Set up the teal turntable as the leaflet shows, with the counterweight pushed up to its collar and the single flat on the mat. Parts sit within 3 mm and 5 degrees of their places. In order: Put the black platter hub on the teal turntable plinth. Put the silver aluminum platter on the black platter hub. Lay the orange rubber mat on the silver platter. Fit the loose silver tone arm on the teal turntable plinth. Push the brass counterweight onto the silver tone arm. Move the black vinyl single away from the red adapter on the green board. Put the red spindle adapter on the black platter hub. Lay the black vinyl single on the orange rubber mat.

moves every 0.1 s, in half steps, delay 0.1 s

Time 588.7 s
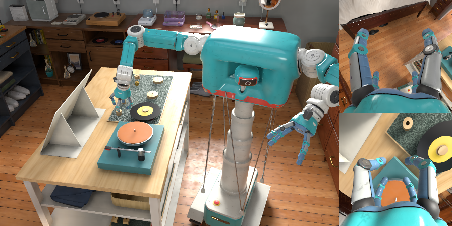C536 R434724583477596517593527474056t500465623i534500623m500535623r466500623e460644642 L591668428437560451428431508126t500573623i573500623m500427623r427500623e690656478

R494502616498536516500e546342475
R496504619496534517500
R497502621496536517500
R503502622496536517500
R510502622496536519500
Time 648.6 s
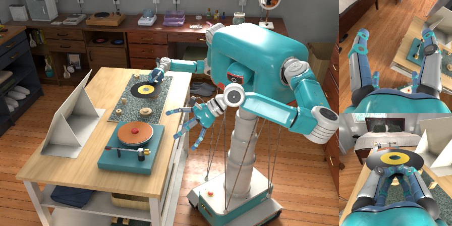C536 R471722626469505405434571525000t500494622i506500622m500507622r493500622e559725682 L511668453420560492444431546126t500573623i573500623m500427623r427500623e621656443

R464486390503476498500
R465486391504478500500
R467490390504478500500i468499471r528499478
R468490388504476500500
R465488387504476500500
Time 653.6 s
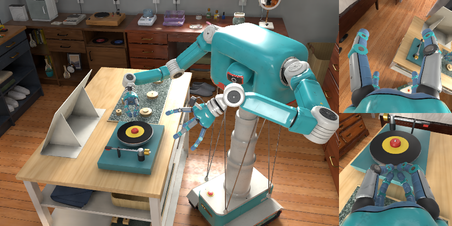C536 R450736574516544411425564518015t500486623i514500623m500514623r486500623e506713654 L511668453420560492444431545126t500573623i573500623m500427623r427500623e621656443

hold
R500486504t500491500i508500500m500508500r492500500
R499466510t500483500i517500500m500517500r484500500
R502448522t500483500i518500500m500518500r482500500
R511436536r487500500
R519436547
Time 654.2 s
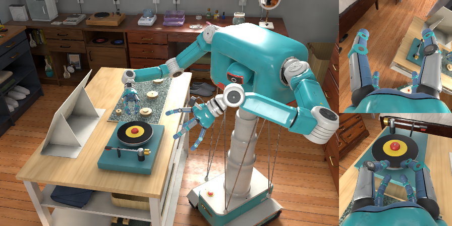C536 R450728577515544411425564518046t500470623i529500623m500529623r471500623e506711659 L511668453420560492444431545126t500573623i573500623m500427623r427500623e621656443

R525442553
R529448553
R529454548
R524462537
R519472526500498500500
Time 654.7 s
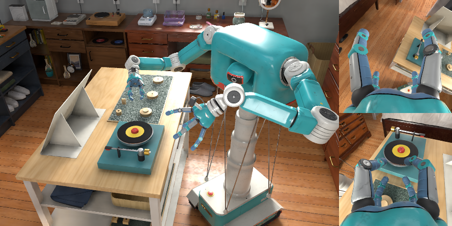C536 R457714591515544411425564518053t500467623i533500623m500533623r467500623e510709672 L511668453420560492444431546126t500573623i573500623m500427623r427500623e621656443

R513482516
hold
hold
hold
hold
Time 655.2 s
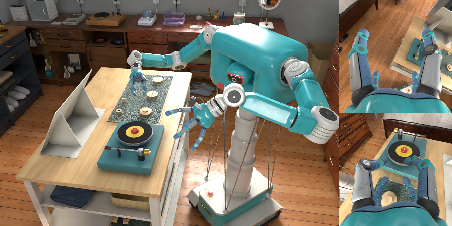C536 R459712593516544412425564518053t500467623i533500623m500533623r467500623e511709674 L511668453420560492444431546126t500573623i573500623m500427623r427500623e621656443

hold
hold
hold
hold
hold
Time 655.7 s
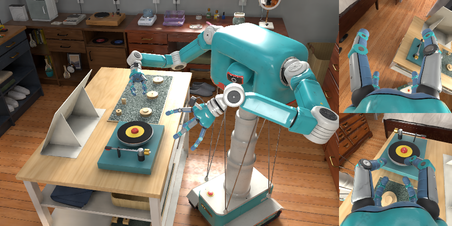C536 R459712593516544412425564518053t500467623i533500623m500533623r467500623e511709674 L511668453420560492444431546126t500573623i573500623m500427623r427500623e621656443

hold
hold
hold
hold
hold
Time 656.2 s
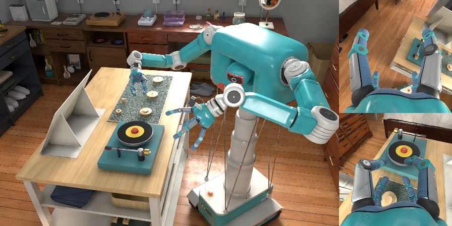C536 R459712593516544412425564518053t500467623i533500623m500533623r467500623e511709674 L511668453420560492444431546126t500573623i573500623m500427623r427500623e621656443

done
